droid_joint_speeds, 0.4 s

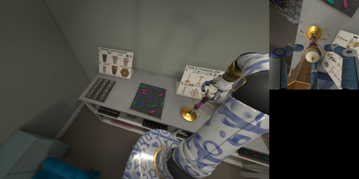R joints 13 19 -10 92 3 70 -16, 486 -164 1127, 0 0 -100, 99 -13 0, 57, tips 0 -41 141, 34 19 141, -25 15 138. Torso joints 590. Base. Head 20 52. Camera 9 178 1608, 58 21 -79, 34 -94 0

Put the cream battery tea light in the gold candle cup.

[-0.01, -0.02, 0.00, 0.02, 0.00, 0.00, 0.01, 0.47, 0.000, 0.002, 0.002, 0.000, 0.000, 0.000, -0.020, 0.012, 0.003, -0.001, 0.000, 0.000, 0.000, 0.00, 0.00]
